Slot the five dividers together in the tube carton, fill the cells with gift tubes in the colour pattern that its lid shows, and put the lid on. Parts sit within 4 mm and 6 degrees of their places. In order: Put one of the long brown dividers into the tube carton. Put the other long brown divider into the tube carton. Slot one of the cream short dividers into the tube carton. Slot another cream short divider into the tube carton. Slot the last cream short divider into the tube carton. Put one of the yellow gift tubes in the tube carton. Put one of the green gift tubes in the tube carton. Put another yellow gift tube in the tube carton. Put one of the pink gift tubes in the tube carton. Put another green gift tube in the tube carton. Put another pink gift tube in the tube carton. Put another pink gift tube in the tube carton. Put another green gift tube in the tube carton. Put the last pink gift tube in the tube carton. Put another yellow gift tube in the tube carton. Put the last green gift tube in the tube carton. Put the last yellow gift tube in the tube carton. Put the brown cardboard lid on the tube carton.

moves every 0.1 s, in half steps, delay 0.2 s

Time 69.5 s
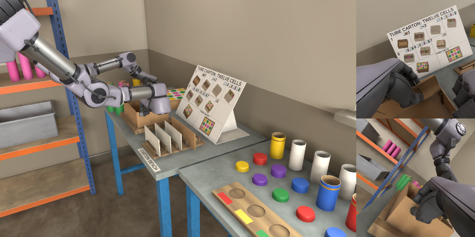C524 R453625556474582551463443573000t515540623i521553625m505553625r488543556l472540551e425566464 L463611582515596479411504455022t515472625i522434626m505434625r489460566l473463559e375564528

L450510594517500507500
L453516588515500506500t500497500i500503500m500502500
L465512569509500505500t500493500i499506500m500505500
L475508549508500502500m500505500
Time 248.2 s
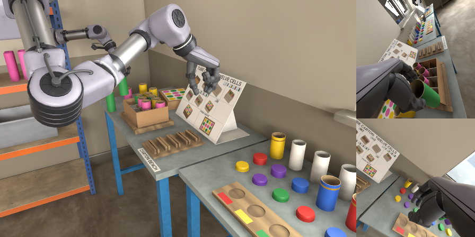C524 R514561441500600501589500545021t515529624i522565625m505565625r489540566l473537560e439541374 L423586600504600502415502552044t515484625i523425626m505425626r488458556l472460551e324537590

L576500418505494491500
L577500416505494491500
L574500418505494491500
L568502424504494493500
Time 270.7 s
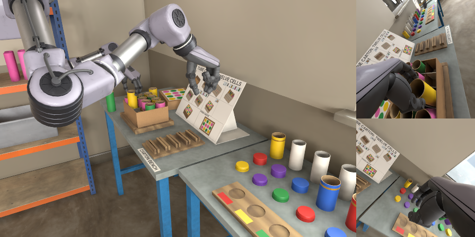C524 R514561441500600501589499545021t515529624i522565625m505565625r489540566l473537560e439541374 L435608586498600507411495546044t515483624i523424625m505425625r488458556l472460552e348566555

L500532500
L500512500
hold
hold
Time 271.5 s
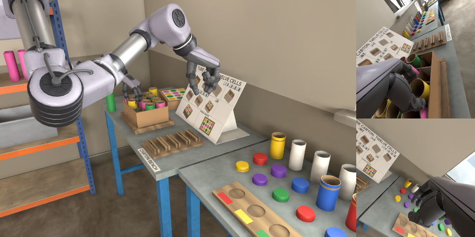C524 R514561441500600501589499545021t515529624i522565625m505565625r489540566l473537560e439541374 L435619587500600502411499546044t515483624i523424625m505425625r488457556l472460552e348566556

Lt500501500i500499500m500499500
Li500499500m500499500
Lt500503500i500497500m500497500
Lt501504500i500496500m500496500
hold
Lt500501500
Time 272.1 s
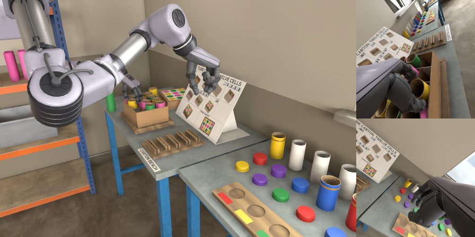C524 R514561441500600501589500545021t515529624i522565625m505565625r489540566l473537560e439541374 L435619587500600502411500546050t515487624i523421625m505422626r488458556l472460552e348566556

L500496500
L500482500
L497466503m500498500r500501503l500501503
L487464515r500501505l500501504
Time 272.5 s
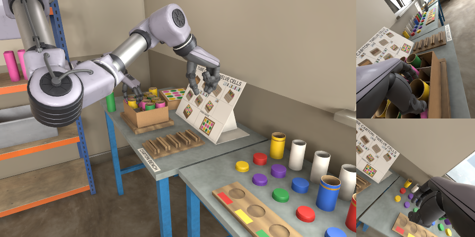C524 R514561441500600501589499545021t515529624i522565625m505565625r489540566l473537560e439541374 L435619587500600502411500546054t515489624i524419625m505419626r488458556l472460552e347566556

L473474529500502500500t500501500i500499500m500498500r500501505l500501505
L455484547500514500500t500504500i500495500m500496500r500501506l500501504
L440490562500528500500t500505500m500495500l500501504
L430494573499536502500i500496500r500500504
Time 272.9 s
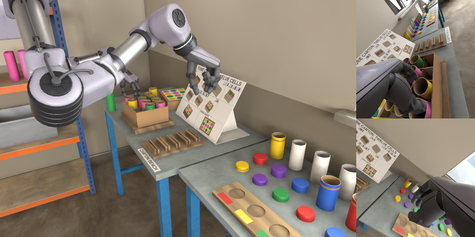C524 R514561441500600501589499545021t515529624i522565625m505565625r489540566l473537560e439541374 L431612591501600502412500547056t515489624i524418625m505417626r489459561l473462556e343564561

L424496580498540501500
L424498580498538501500
L426500580498538499500
L430502573498540501500
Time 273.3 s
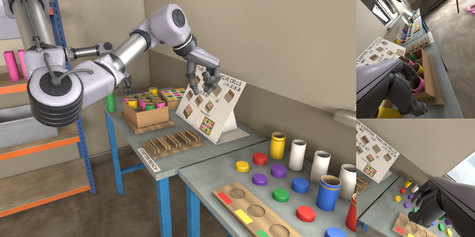C524 R514561441500600501589499545021t515529624i522565625m505565625r489540566l473537560e439541374 L417611606500600501427499568065t515493624i524413625m505413625r489460566l473462559e335552579

L436502569498540501500
L440504564499534502500
L440506562499524502500
L452510550
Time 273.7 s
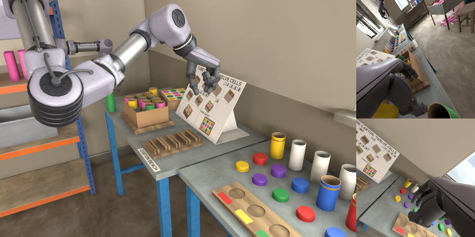C524 R514561441500600501589499545021t515529624i522565625m505565625r489540566l473537560e439541374 L403612620501600500448501585065t515493624i524413625m505413625r489460566l473462559e336544589

L470512533
L485510514
L494504505502500501500
hold
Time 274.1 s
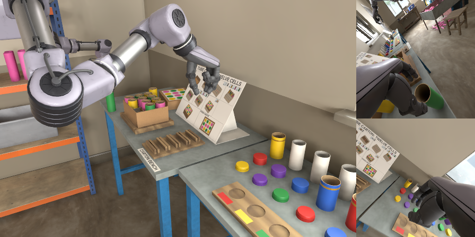C524 R514561441500600501589499545021t515529624i522565625m505565625r489540566l473537560e439541374 L394613630500600499454501589065t515493624i524413625m505413625r489460566l473462559e340541593

L500500500
L500504500
L500514500
L500524500t500497500i500502500m500502500
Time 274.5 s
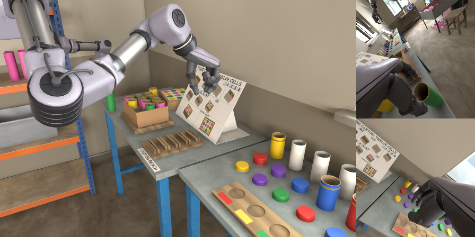C524 R514561441500600501589499545021t515529624i522565625m505565625r489540566l473537560e439541374 L394614630500600500455500589065t515493624i524413625m505413625r489460566l473462559e340541593

L500528500t500494500i500505500m500505500
L500526500t500491500i499508500m500509500
L500518500t500489500i499510500m500510500
L502510501t500489500i499511500m500511500
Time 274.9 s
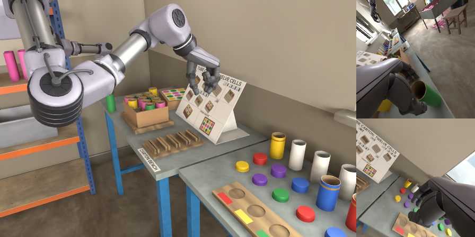C524 R514561441500600501589499545021t515529624i522565625m505565625r489540566l473537560e439541374 L394618630500600500454500589058t515490624i524417625m505416626r489460566l473462559e342543592

Lt500499500i500501500m500501500
L500502500t501495499i500501499m500501499r500500499l500500499
Lt501490498i500503499m500503498r500500497l500500497
Li500505499
Lt501489499i499507500m500506499r500500497
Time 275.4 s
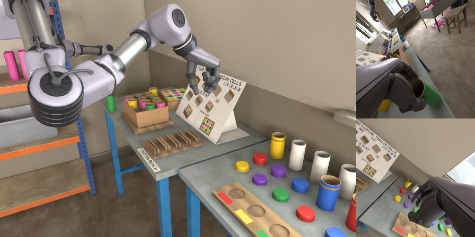C524 R514561441500600501589499545021t515529624i522565625m505565625r489540566l473537560e439541374 L394620630500600500454500589046t515484624i523423625m505423626r489460566l473462559e344544591

Lr500500497l500500498
Lm500506499l500500498
Lr500500497l500500498
Ll500499498
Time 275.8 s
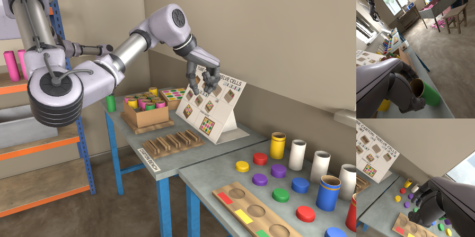C524 R514561441500600501589500545021t515529624i522565625m505565625r489540566l473537560e439541374 L394620630500600500454500589044t515483624i523424626m505424625r489460562l473462556e344544591

L500498500r500499497l500499498
L500476500
L501448498t500489498r500499498l500499498
L506418495
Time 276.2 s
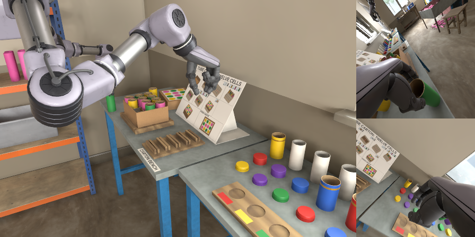C524 R514561441500600501589500545021t515529624i522565625m505565625r489540566l473537560e439541374 L394620630500600500454500589044t515483624i523424626m505424625r488459558l473461553e344544591

L513402485r500499498
L526396470
L536402454
L546420443500492500500
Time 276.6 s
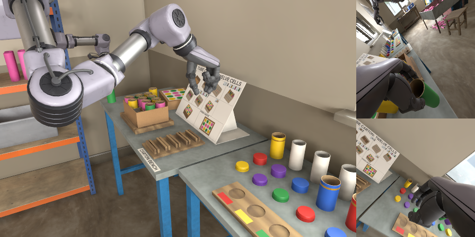C524 R514561441500600501589499545021t515529624i522565625m505565625r489540566l473537560e439541374 L396603628500600501455499589044t514483624i523424626m505424625r488458556l472461551e335537595

L553438434504480501500
L557454427506472500500
L560468424506468500500
L564482419506468500500
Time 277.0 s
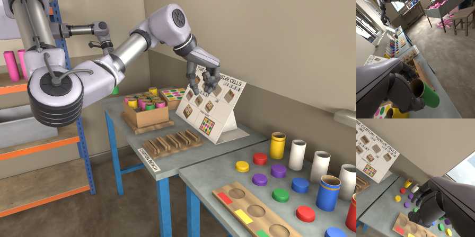C524 R514561441500600501589500545021t515529624i522565625m505565625r489540566l473537560e439541374 L405587616499600503447496585044t514483624i523424626m505424625r488458556l472461551e327526599

L569490416506470500500
L569496416509472498500
L567498420509472498500
L561500426508472500500
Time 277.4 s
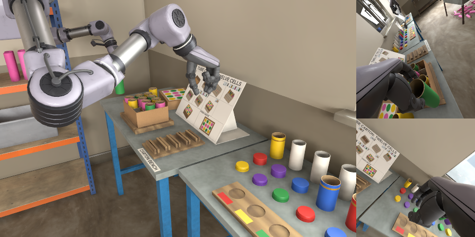C524 R514561441500600501589500545021t515529624i522565625m505565625r489540566l473537560e439541374 L418584600497600508430492571044t514483624i523424626m505424625r488458556l472461551e327534594

L555500435508472500500
L548502443508472500500
L543504446508472502500t502489499r500499500l500499499
L547504441506482502500
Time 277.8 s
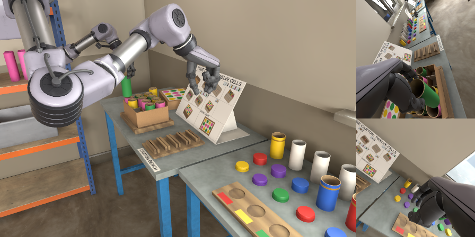C524 R514561441500600501589499545021t515529624i522565625m505565625r489540566l473537560e439541374 L430584586495599513417489555044t514483624i523424626m505424625r488458556l472461551e342559570

L551506434504492501500
L546510443
L533510458
L516508480
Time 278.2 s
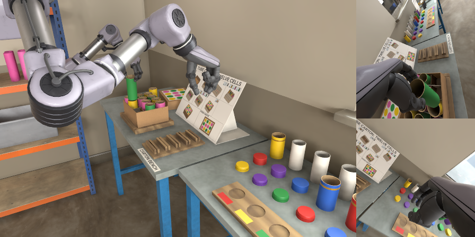C524 R514561441500600501589499545021t515529624i522565625m505565625r489540566l473537560e439541374 L440585573493599515411487544044t515483624i523424626m505424625r488457556l472460551e363570541

hold
hold
L500500500
L500502500
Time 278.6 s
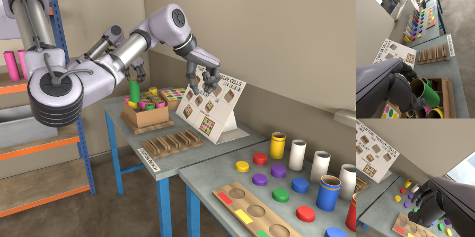C524 R514561441500600501589499545021t515529624i522565625m505565625r489540566l473537560e439541374 L443586570493599515412486545044t515483624i523424626m505424625r488457556l472460551e371569530

L502510501498498501500
L501522502495498503500
L502534507
L503542509
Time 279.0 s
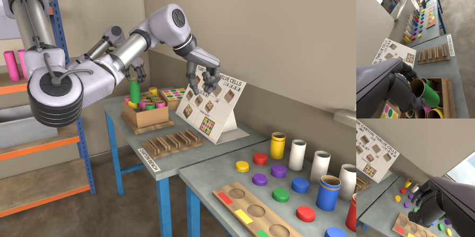C524 R514561441500600501589500545021t515529624i522565625m505565625r489540566l473537560e439541374 L443587570492599514411486544044t515483624i523424626m505424625r488457556l472460551e371569530

L500542508
L494540505
L492532498
L497524491t500488498m500505499
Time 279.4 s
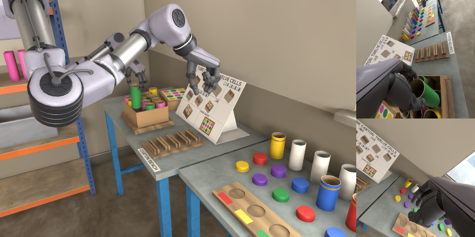C524 R514561441500600501589499545021t515529624i522565625m505565625r489540566l473537560e439541374 L443595571491599513412486545044t515483624i523424626m505424625r488457556l472460551e368570532

L501522490498500499500
L501524496496500499500
L496530513489500495500
L490538526482500491500
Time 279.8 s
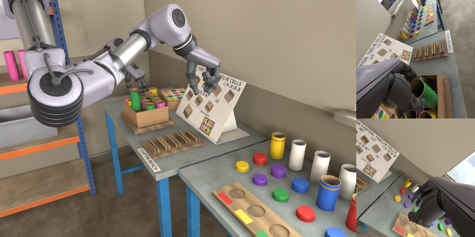C524 R514561441500600501589500545021t515529624i522565625m505565625r489540566l473537560e439541374 L443601570492599512411487545044t514483624i523424626m505424625r488457556l472460551e366570531

L487552531480500490500
L491562524482500491500
L495564511
L497556503
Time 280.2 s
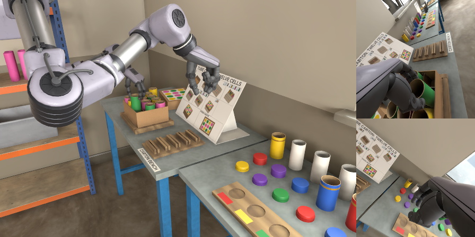C524 R514561441500600501589499545021t515529624i522565625m505565625r489540566l473537560e439541374 L441610574497600501411496546044t514483624i523424626m505424625r488457556l472460550e357570542

L500532500
hold
hold
L500502500
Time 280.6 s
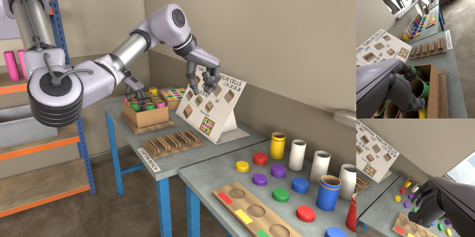C524 R514561441500600501589500545021t515529624i522565625m505565625r489540566l473537560e439541374 L441619575499600498411500546044t514483624i523424626m505424625r488457556l472460550e355569545

Lt501492499i500505499m500504500
Lt500497500i500502500m500501500
L500502500498500499500t500501500i500499500m500499500
hold
L500502500500500500500i500499500m500499500
Lt500501500i500499500m500499500
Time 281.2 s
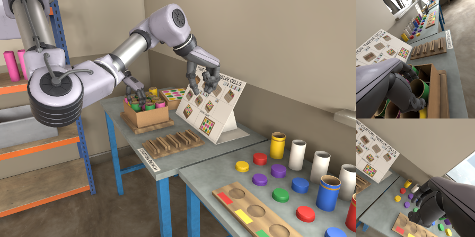C524 R514561441500600501589499545021t515529624i522565625m505565625r489540566l473537560e439541374 L441619575499600498411500546046t514484624i523423626m505423625r488457556l472460550e355569545

Lt500503500i500497500m500497500
Lt500505500i500495500m500495500r500501503l500501502
Lt501503500i500496500m500497500r500503506l501502505
Lr500503506l501502506
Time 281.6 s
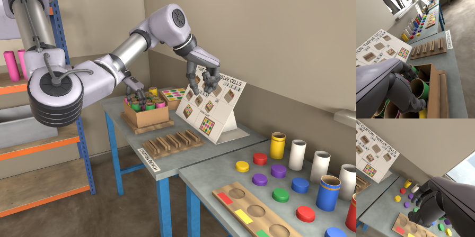C524 R514561441500600501589500545021t515529624i522565625m505565625r489540566l473537560e439541374 L441619575499600498411500546049t514486624i523421626m505422625r488457556l472460550e355569545

L500496500r500502506l500502505
L500480500r500500505l500501504
L501464504
L506464523r500500502l500500502
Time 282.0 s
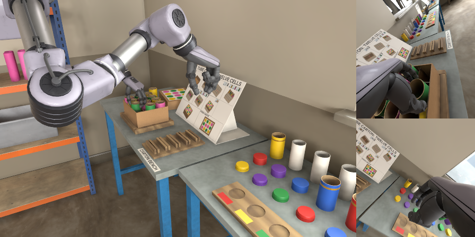C524 R514561441500600501589499545021t515529624i522565625m505565625r489540566l473537560e439541374 L441619575499600498411500546055t515489624i524418626m505419625r489460562l473462556e355569545

L512472545500498500500t500502500i500499500m500498500
L520484573500484500500t500505500i500495500m500494500
L525490593500470500500
L527494606502464501500
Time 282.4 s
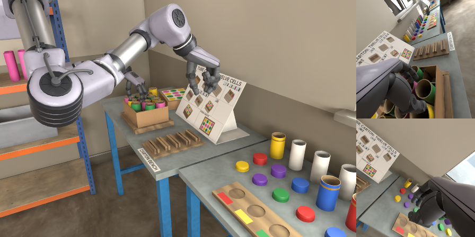C524 R514561441500600501589499545021t515529624i522565625m505565625r489540566l473537560e439541374 L442613579499600498411500545056t515489624i524417626m505418625r489460566l473463559e355568550

L528496610502466499500m500499500
L530498611502466499500
L530500609502464499500
L530502609504460499500
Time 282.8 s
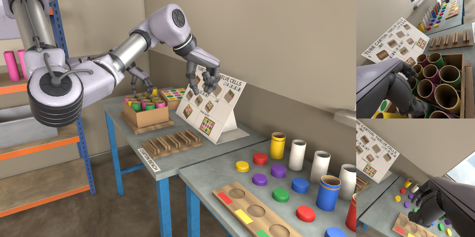C524 R514561441500600501589499545021t515529624i522565625m505565625r489540566l473537560e439541374 L447611600499600498403500525065t515493624i524413626m505413625r489460566l473463559e360564562

L530502611504456499500
L528504604504466499500
L526508595502478499500
L520510573
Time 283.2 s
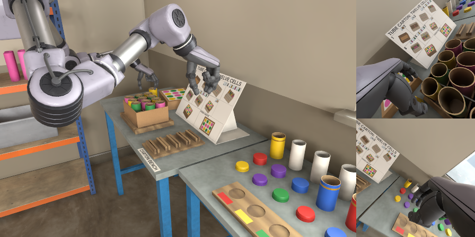C524 R514561441500600501589499545021t515529624i522565625m505565625r489540566l473537560e439541374 L453611622500600499400500498066t515494624i524413626m505413625r489460566l473463559e369559571

L512512545
L503510518
L501504504502500501500
hold
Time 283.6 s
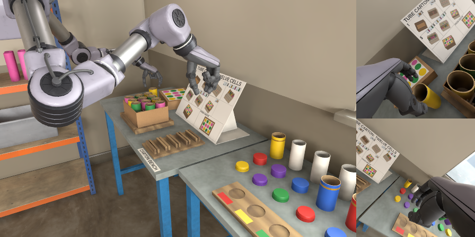C524 R515561441500600501589499545021t515529624i522565625m505565625r489540566l473537560e439541374 L458613637500600499401500488066t515494624i524413626m505413625r489460566l473463559e379553578

hold
L500514500
L502526501t500498500m500502500
L502532501t500494500i500503500m500505500
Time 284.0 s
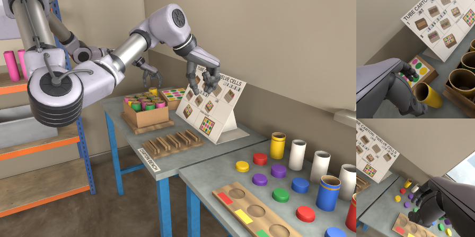C524 R514561441500600501589499545021t515529624i522565625m505565625r489540566l473537560e439541374 L458613638500600500401500488066t515494624i524413626m505413625r489460566l473463559e380552578

L502526501t500491500i499507500m500508500
L500518500t500489500i499510500m500510500
L498512499t500489500i499510500m500511500
Lt500491500i499510500m500505500
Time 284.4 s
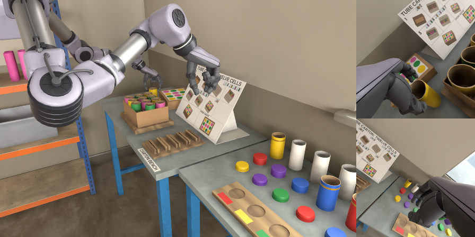C524 R514561441500600501589499545021t515529624i522565625m505565625r489540566l473537560e439541374 L458619638500600500401500488057t515489624i524416626m505417625r489460566l473463559e382552578

Lt500501500i500501500m500501500
Lt501496499i500502499m500502499r500500499l500500499
Lt501491499i500503499m500504499r500500497l500500498
L500500500t501488498i500505499m500505498l500500497
Lr500500497
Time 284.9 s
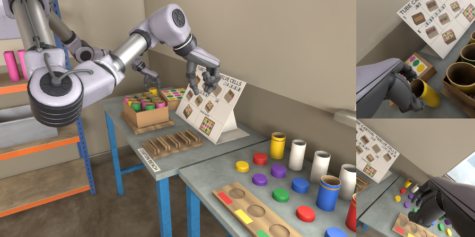C524 R514561441500600501589499545021t515529624i522565625m505565625r489540566l473537560e439541374 L458620638500600500401500488046t515485625i523423626m505424626r489460566l473463559e383552578

Lt501488498i499507499m500506498r500500497l500500498
Lm500507499l500500498
Lr500500497l500500498
L500496500r500499497l500500498
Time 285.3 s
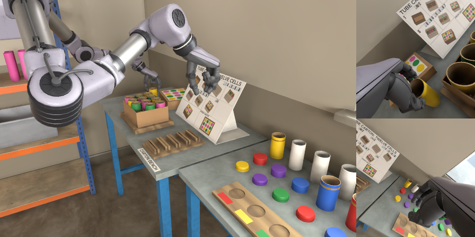C524 R514561441500600501589500545021t515529624i522565625m505565625r489540566l473537560e439541374 L458620638500600500401500488044t515483624i523423625m505424625r489460562l473463556e383552578

L500476500
L500450500r500499498l500499498
L499420496
L499400489r500499498l500499498
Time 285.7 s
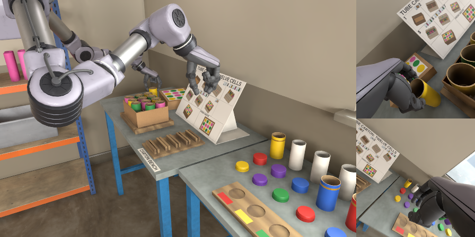C524 R514561441500600501589500545021t515529624i522565625m505565625r489540566l473537560e439541374 L458618638500600500401500488044t515483624i523424625m505425625r488459558l473463554e382552578

L497390480
L497392468499502502500
L493404446499510502500t500488498r500499499l500499499
L489422424498520499500
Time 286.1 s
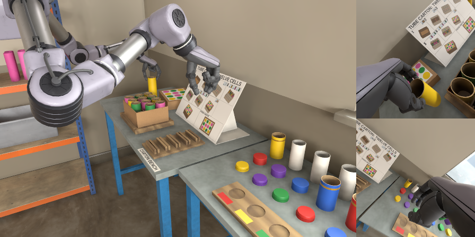C524 R514561441500600501589500545021t515529624i522565625m505565625r489540566l473537560e439541374 L458600636500600500401500488044t515483624i523424625m505425625r488458556l473461552e375553579

L485454402498528499500
L485480389498530501500
L485496381498530501500
L485500381498528501500
